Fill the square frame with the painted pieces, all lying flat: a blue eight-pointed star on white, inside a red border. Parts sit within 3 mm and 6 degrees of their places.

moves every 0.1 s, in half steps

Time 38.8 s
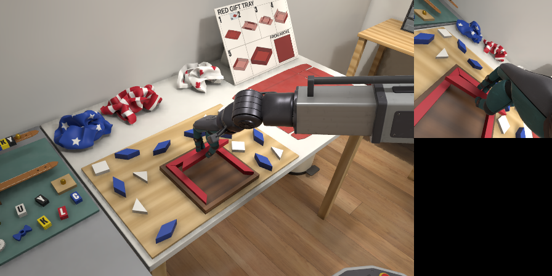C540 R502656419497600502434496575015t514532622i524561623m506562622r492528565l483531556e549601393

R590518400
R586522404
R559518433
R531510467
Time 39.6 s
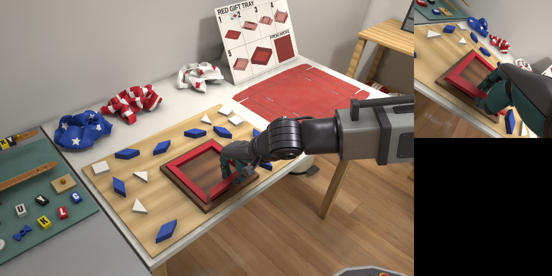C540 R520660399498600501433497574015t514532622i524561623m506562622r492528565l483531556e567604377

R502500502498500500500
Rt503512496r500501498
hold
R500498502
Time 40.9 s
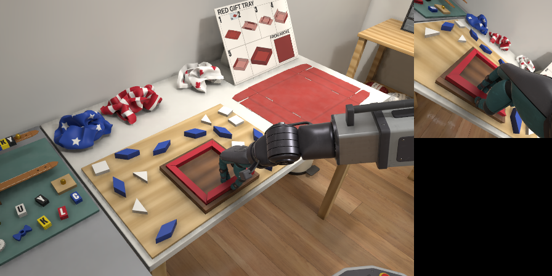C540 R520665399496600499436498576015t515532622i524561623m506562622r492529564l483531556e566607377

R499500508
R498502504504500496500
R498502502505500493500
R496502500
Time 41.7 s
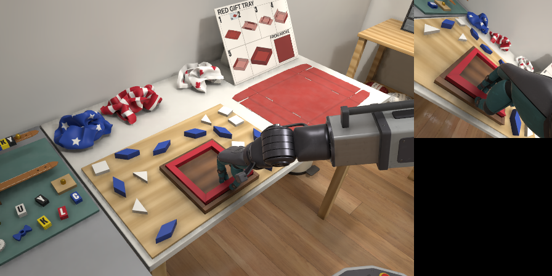C540 R519665399499600502435498576015t515531622i524561623m506562622r492529564l483531556e564608376

R502504504494500505500t502509498i499495499m500496499
R502502504496500504500t500503500i500498500m500499500r500500499
Rt500499500i500501500m500501500r500500501
Rr499500500
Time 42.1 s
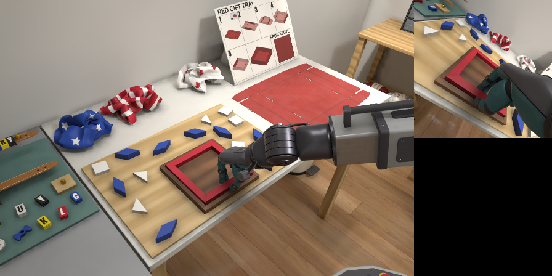C540 R519666399496600499436498576017t515530623i524562623m507562622r493529564l483531556e565608378

Rt500500499i500501500r500500499
Rt500500499i500501500m500501500r500500499
Rt500497500i500503500m500503500
Rt500496500i500504500m500504500
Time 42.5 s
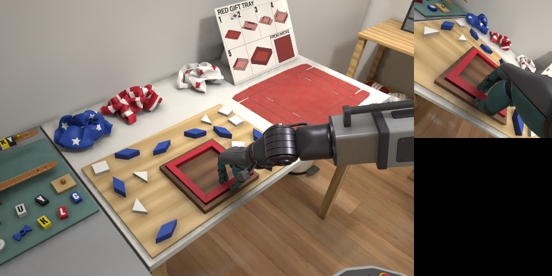C540 R519666399496600499436498576020t515529622i524563623m507564622r493529565l483531556e565608377

Rt500497500i500505500r500500503l500500505
Rt500499500i500503500r499500503
Rt500501500r499502509l499501510
Rl499501506
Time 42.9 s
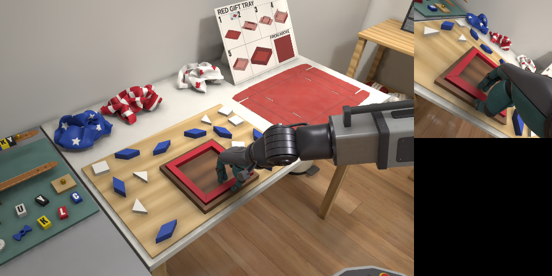C540 R519666399496600499436498576026t515526622i524568623m507567622r492529569l483530561e565608377

Rr500501505
Rr500501503l500501502
Rr500501504l500501505
R502498502l500501505
R502488502
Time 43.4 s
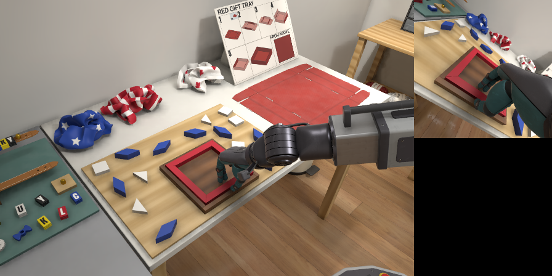C540 R519666399496600499436498576026t515527622i524568623m507567622r492531577l482532569e566608377

R500478504500502500500t500498500i500502500m500502501
R504476518500508500500t500495500i500505500m500506501
R508480537500516498500t500492500i500508500m500509500
R515478569500530498500t500490500i500510500m500511500
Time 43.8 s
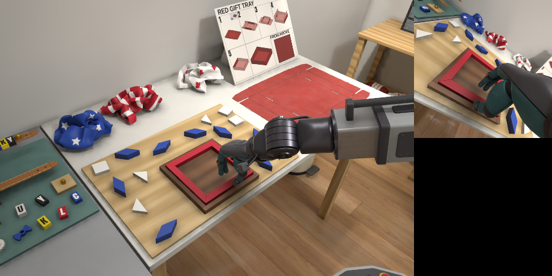C540 R520661403496600499440498580034t515523622i524572623m507572623r492531578l482532570e565605379

R522474596500544498500t500492500i500508500
R526480612502554498500
R529494620502558496500
R529512626502558496500
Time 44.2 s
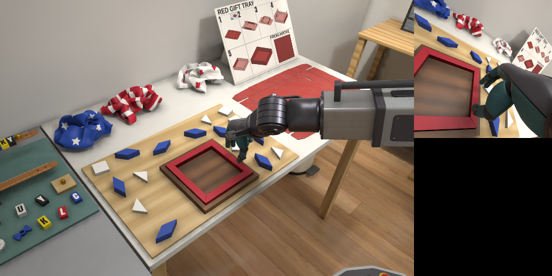C540 R525658424498600500473499596050t515515622i524580623m507580623r492531578l482532570e561602392

R527526620502556496500
R519524584502540498500
R511514545502520498500
R506506517502508498500
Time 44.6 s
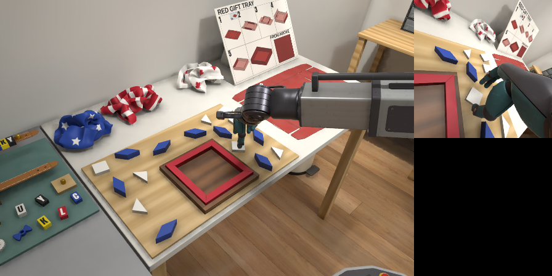C540 R529662442499600501500499600050t515515622i524580623m507580623r492531578l482532570e555606405

hold
R500500502
hold
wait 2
R502504502
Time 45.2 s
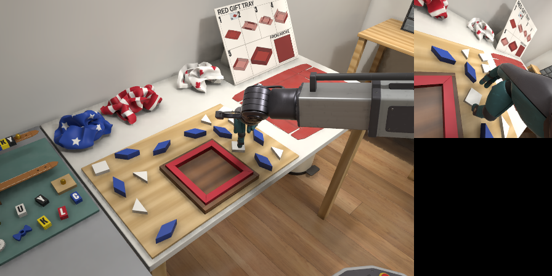C540 R529662443500600501502499600050t515515622i524580623m507580623r492531578l482532570e555606406

R502508500
R502514502
R502516502
R502518502
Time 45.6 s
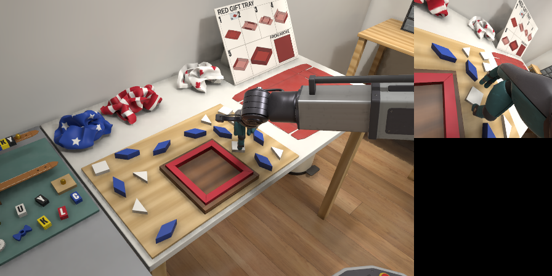C540 R529665443500600501502499600050t515515622i524580623m507580623r492531578l482532570e555608406

R500518502
R500518502
R500516502
R500512502
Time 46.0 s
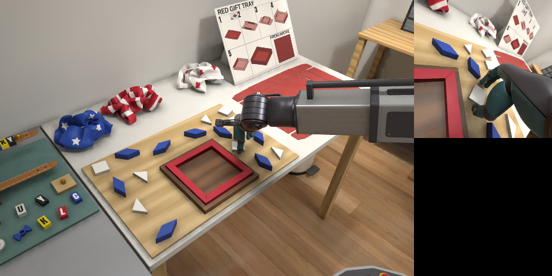C540 R529669443500600501502499600050t515515622i524580623m507580623r492531578l482532570e555611406

R500508502
hold
hold
R500500502t500503500i500499500m500498500
Rt500507500i500496500m500495500
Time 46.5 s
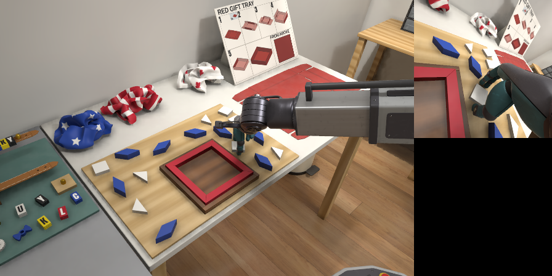C540 R529670443500600501502499600048t515516622i524580623m507579623r492531578l482532570e555612406

Rt500506500m500495500
Rt500503500i500496500m500495500
Ri500494500m500495500
Rt500503500i500494500m500495500
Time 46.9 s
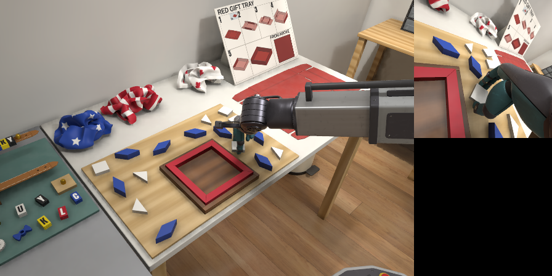C540 R529670443500600501502499600038t515520622i524574623m507573623r492531578l482532570e555612406

Ri500494500m500497500
Rt501501500i500498500
Rt501506499i500497500m500497499r500500499
Rt501511497i499495499m500495498r500499496l501499497
Rt501514497i499493499m499493498l502499496
